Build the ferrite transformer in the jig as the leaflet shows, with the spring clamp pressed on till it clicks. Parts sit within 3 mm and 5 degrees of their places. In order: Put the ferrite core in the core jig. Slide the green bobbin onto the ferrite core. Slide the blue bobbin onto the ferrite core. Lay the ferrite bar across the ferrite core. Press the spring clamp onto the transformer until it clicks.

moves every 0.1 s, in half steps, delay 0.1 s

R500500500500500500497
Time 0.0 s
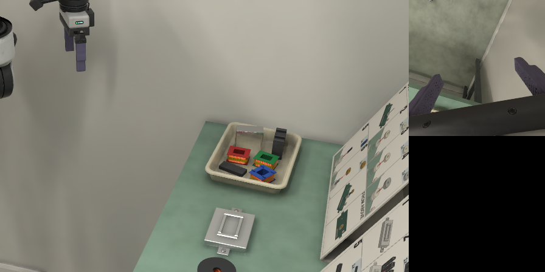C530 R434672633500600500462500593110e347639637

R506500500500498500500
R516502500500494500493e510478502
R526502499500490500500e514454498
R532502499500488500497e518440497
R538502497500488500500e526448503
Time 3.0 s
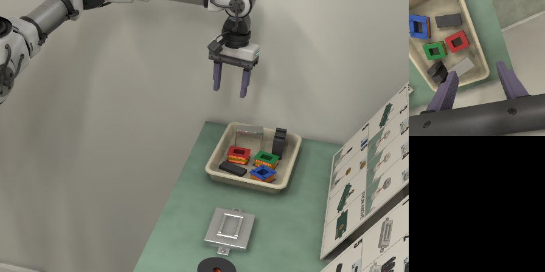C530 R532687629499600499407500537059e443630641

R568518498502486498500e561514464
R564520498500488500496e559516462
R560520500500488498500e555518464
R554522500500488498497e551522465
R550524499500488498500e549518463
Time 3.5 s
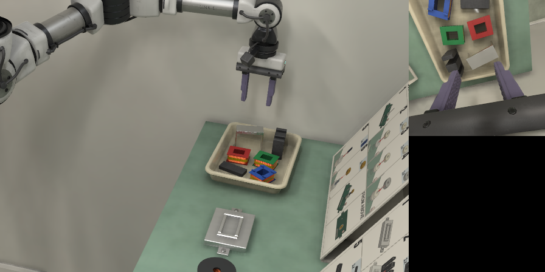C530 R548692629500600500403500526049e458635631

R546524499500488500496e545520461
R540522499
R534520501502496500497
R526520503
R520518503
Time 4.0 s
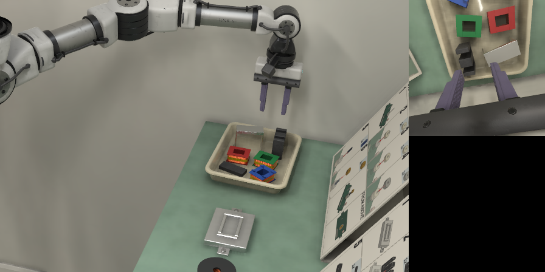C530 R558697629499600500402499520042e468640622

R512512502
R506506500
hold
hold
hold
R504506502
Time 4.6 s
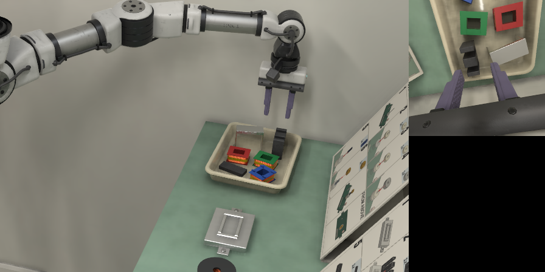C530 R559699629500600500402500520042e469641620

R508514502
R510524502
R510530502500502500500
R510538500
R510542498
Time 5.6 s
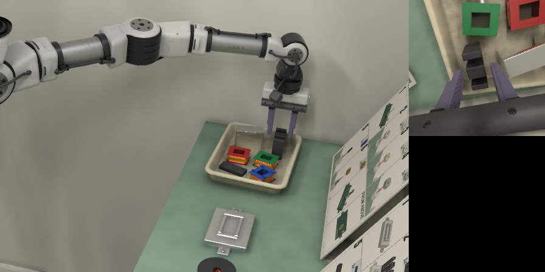C530 R563715630500600500402500520042e475652615

R498524500
hold
hold
hold
hold
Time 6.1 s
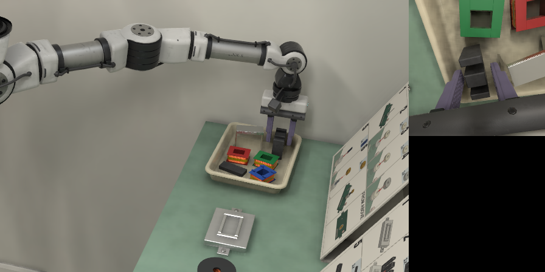C530 R563719630500600500402500521042e474653615

R500500500500500500493
hold
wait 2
R500500500500500500493
hold
R500500500500500500493
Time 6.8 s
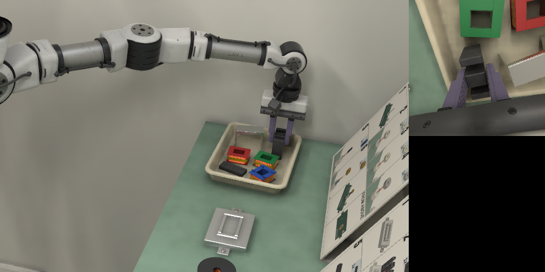C530 R563719630500600500402500521028e474653615

hold
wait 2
R500492500500500500493
R498482498
R498470498e494478506
R498464494e492472506
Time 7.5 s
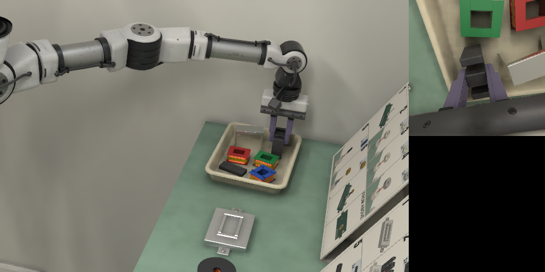C530 R563717630500600500402500521027e474651616

R494458490
R491458480
R487456472
R485458462
R483462454
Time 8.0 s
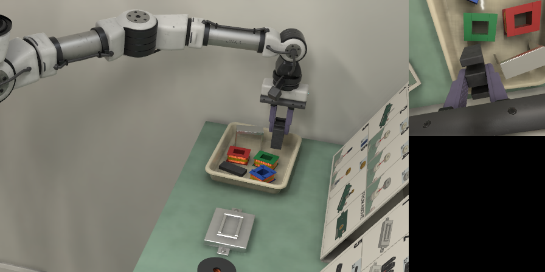C530 R561707625500600501402500521027e470644620

R482468445e480472515
R478472441e482468513
R474476435
R472478429
R472482423498502500500
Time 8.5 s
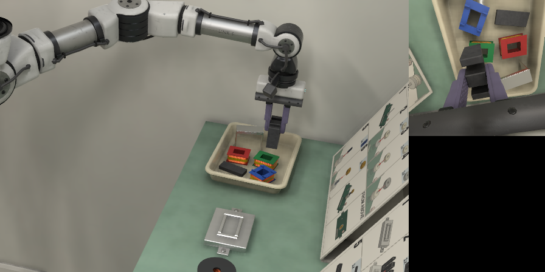C530 R556700610500600501402500520027e466638624

R472484425
R470488425
R468492421e496480498
R468494417
R468496419
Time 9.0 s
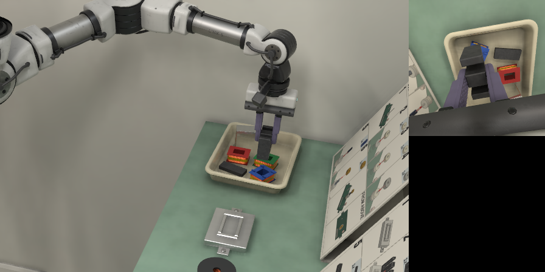C530 R548698591500600500402500521027e464634624

R466500423
R466502427
R468502427e506488488
R470502429
R470504431
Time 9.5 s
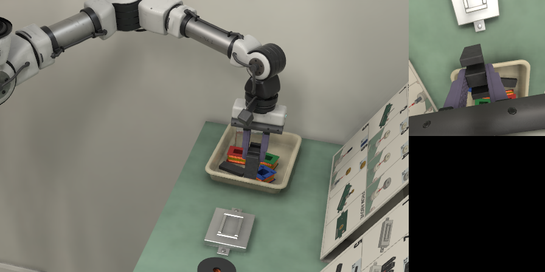C530 R540698571500600500402500521027e466632622

R472506435
R476508439
R480510445
R481512447e515498480
R481516453e515498480
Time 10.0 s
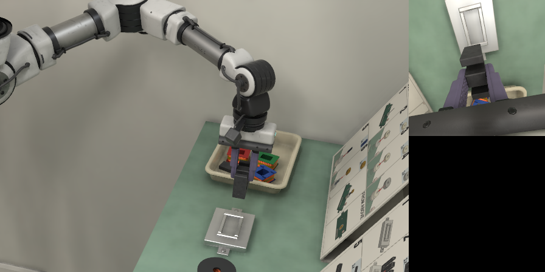C530 R534701556500600500402500521027e469632618

R483520458
R487524466
R491526474
R494524484
R496520492
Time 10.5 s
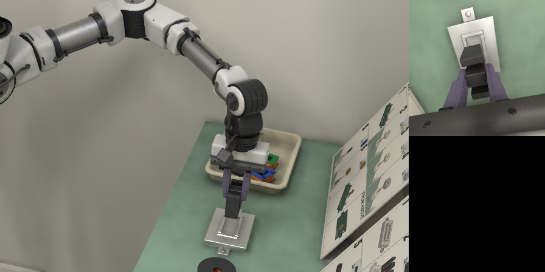C530 R531707547500600500402500521027e472634615

R498510496
hold
R500498500
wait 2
R500498500
hold
R502500498
R502502498500502500500
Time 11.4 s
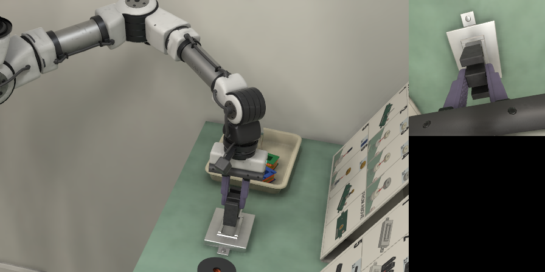C530 R530709546500600500402500521027e473636614

R502504498
R500504500
R500504500
R500504500
R500504500
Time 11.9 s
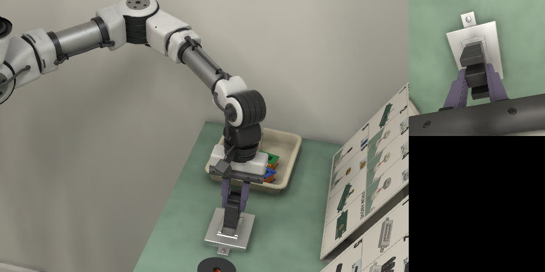C530 R531711546500600500402500522027e473637614

R500506500
R498506500
R498506500
R498506500
R500508500e500500500
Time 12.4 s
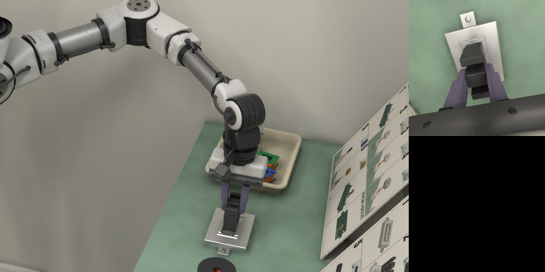C530 R531713546500600500402500522027e473638614

R500508500e500494498
R500506500e502496496
R498504500e500500500
R500506500e500506502
R500506502
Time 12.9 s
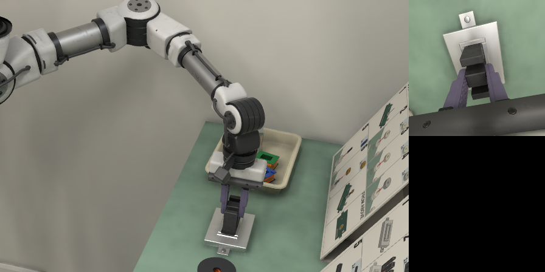C530 R530715546500600500402500522027e474638614

R500498500
hold
hold
hold
hold
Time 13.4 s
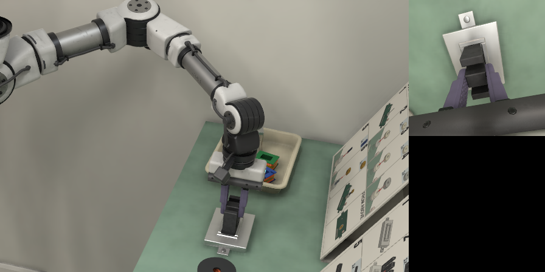C530 R530715546500600500402500522027e474638614

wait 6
R500500500
hold
R500502502
hold
R500502502
R500502500
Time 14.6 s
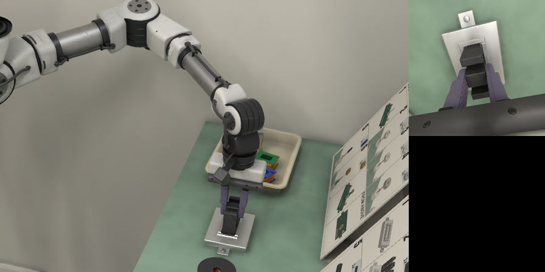C530 R530715546500600500402500522027e474638614

R500502500
R500502500
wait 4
R500504498
hold
R500498500500500500500
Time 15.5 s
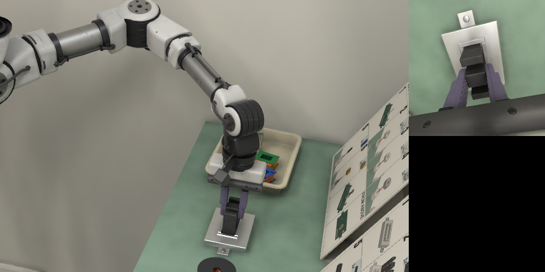C530 R530716546500600500402500522027e474638614

hold
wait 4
R500500498500500500517
hold
hold
hold
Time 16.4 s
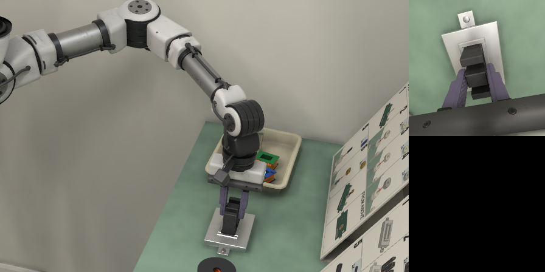C530 R530716546500600500402500522043e474638614

hold
hold
R500490500
R500478502
R502466504
R502460508
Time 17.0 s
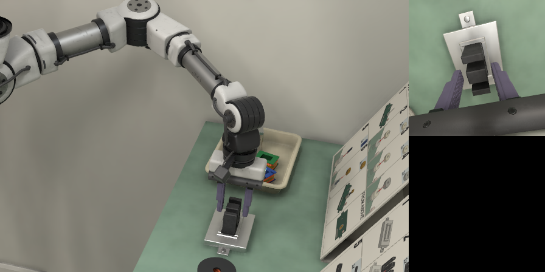C530 R531712546500600500402500522044e473637614

R504454514
R507452520
R511452530500502500500e486476512
R515454542500504500504e482476515
R520464557500506500500e479484521
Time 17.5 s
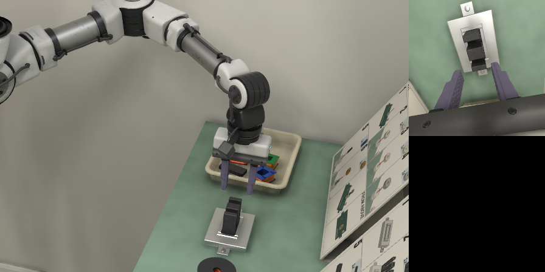C530 R533700553500600500403500523044e470631617

R524478567500508500507e481496523
R528496573500508500500e481504525
R526508579500508500500e481508525
R526514579500508500500
R528514579500508500505
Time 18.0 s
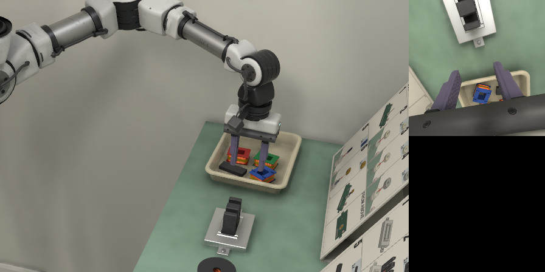C530 R539699571500600500405500530051e465632623

R528514573500510500500
R528514571500510500503
R526516567502508500500
R524516565502508500500
R522516559500508498500e498510506
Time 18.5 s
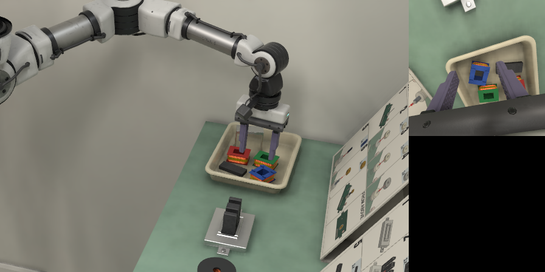C530 R546703589500600500407500538059e464637626

R518514555500508498500
R517512546500508500500
R513512538500508500500
R511510530500506500500
R509508526502504500500
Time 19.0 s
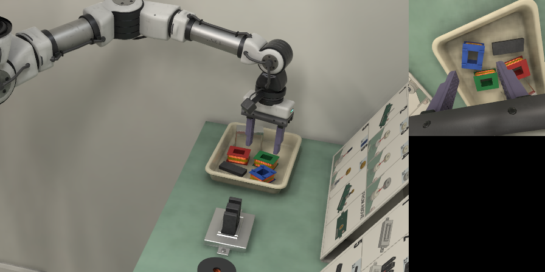C530 R550706600500600500410500544059e463640627

R506504514
R502502506500502500500
hold
R500500500
hold
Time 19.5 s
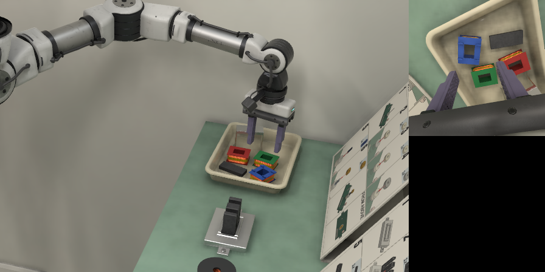C530 R550707602500600500411500545059e464641627

hold
R502502506
R506504514
R509508524
R511510530
R513516534
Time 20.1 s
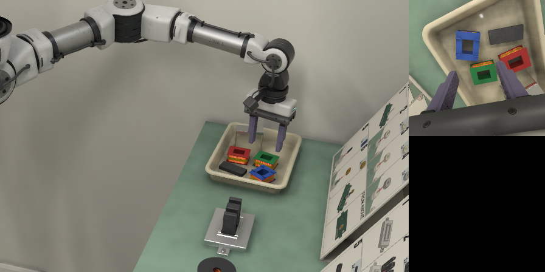C530 R552708606500600500411500545059e464643627

R515522534
R515530532e504512494
R513532528
R507534522
R504534514
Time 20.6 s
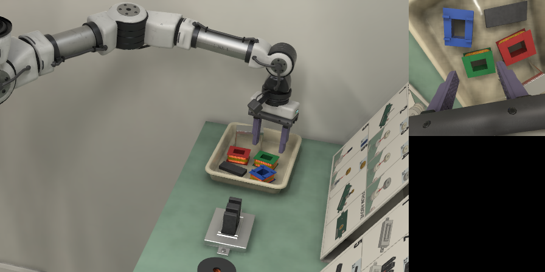C530 R555715614500600500411500545059e466647625

R502530508
R500522504
R498514502
hold
R500500500
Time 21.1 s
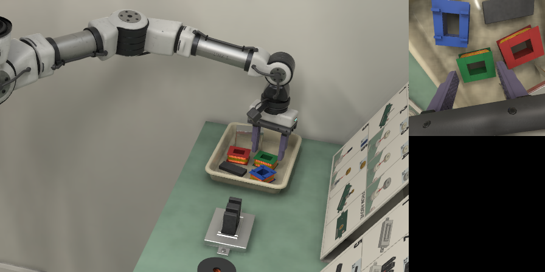C530 R555720615500600500411500545059e466650626

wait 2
R500504500
R500508500
R500514498
R500518498
R500520500
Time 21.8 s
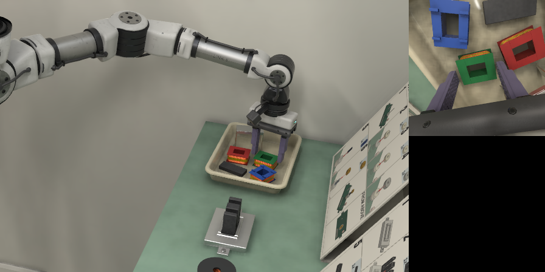C530 R555722615500600500411500545059e466651626

R500520502
R500516500
R500512500
hold
hold
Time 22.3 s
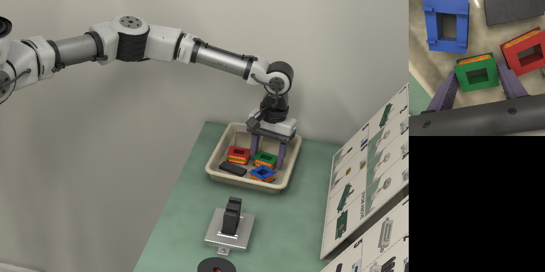C530 R555726615500600500411500545059e466653625

hold
R500500500500500500495
hold
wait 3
R500500500500500500495
hold
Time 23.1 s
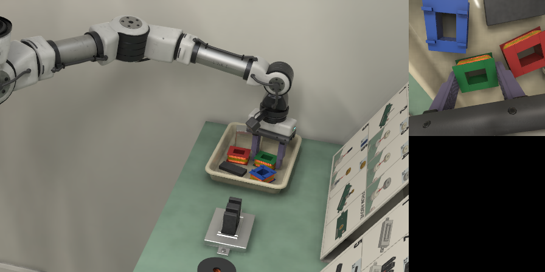C530 R555726615500600500411500545054e466653625

R500500500500500500495
hold
R500500500500500500504
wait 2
R500490502
R500480502
R500468502e496476502
R498464498
R496456492
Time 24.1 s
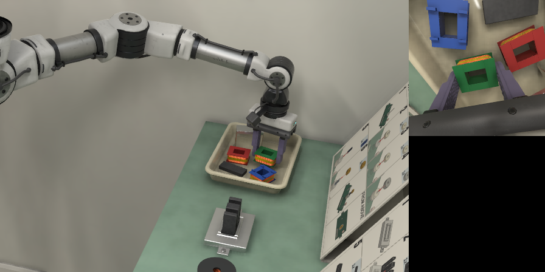C530 R555721615500600500411500545053e466649626

R494450484
R493446478500498500500
R493446472500496500500
R491450462500494500500
R487454452500494500500e496466498
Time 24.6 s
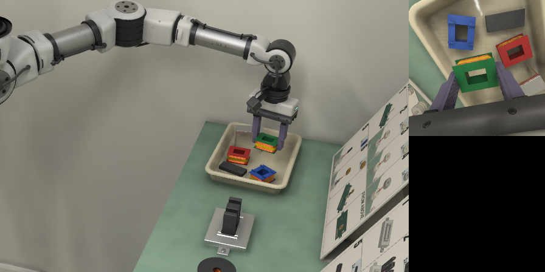C530 R553708609500600500410500543053e465643627

R482460441500494500500e492466500
R476464437500492500500e494470500
R474472431500492500500e494476500
R472476429500492500500e496478498
R470484425498492502500e500482494
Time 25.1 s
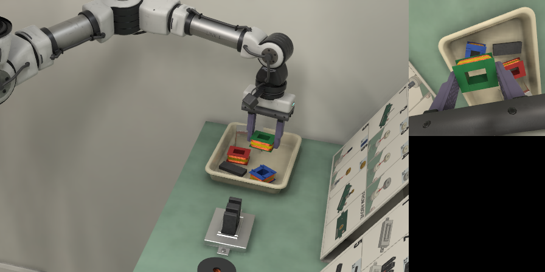C530 R547700593501600501407500537053e463636626

R468490421498492502500
R468496421500492500500
R470500421500492500500
R472502423500492500500
R476504425498492500500e515490480
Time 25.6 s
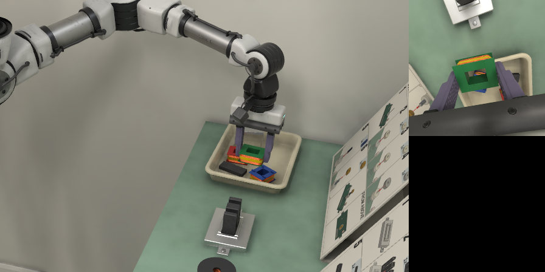C530 R540699573500600500405500530053e465633624

R476504431500492500500
R476504435500492502500
R474506437500494500500
R476510441498494500500
R480512445498494500500
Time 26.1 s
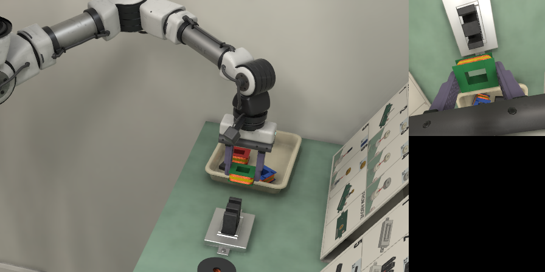C530 R534700557500600500403500524053e469632619

R483514452
R487518462e515500480
R491520472
R495520482
R494522488
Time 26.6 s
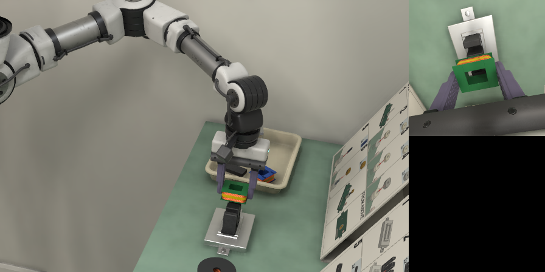C530 R531705547500600500402500522053e472633615

R498514496
hold
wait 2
R500500500
R502502500
R502504498
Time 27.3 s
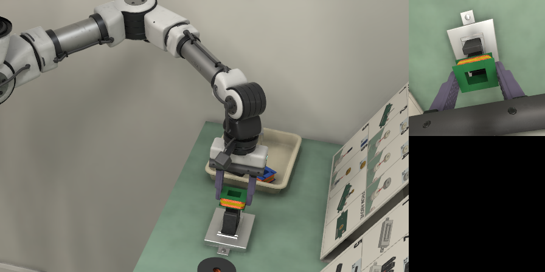C530 R531707547500600500402500522053e472634615

R502506498
R500506498
R500504498
R500504498
hold
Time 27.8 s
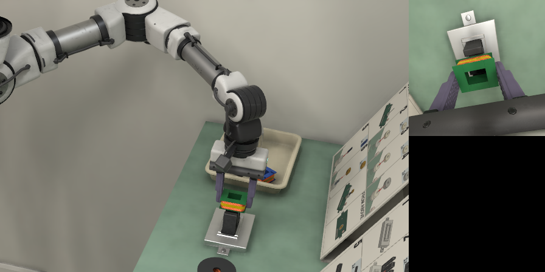C530 R531708546500600500402500522053e473635614

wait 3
R500500502
R498500502
hold
R498500500
hold
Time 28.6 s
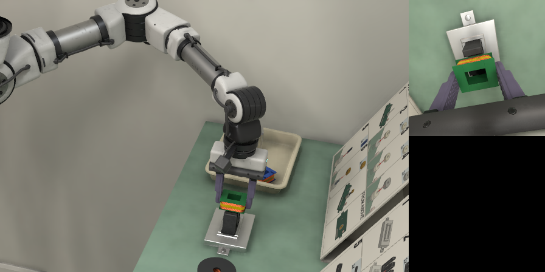C530 R530709547500600500402500522053e473635615

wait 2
R498500500
R498502500
hold
R500504500
hold
R500506500
R500506500
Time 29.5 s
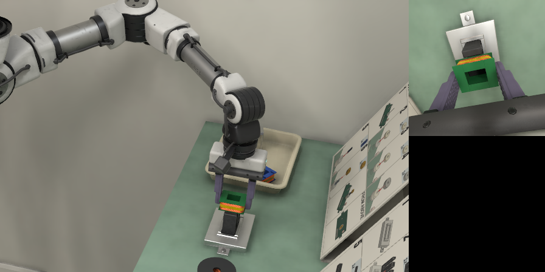C530 R530710547500600500402500522053e473636615

R500506502
R500504502
R500506502
R500506500
R498508500
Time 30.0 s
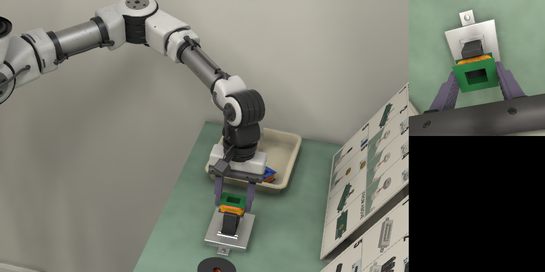C530 R530711547500600500402500522053e473637615

R498508500
R498508500
R500508500
R500508498
R500508498
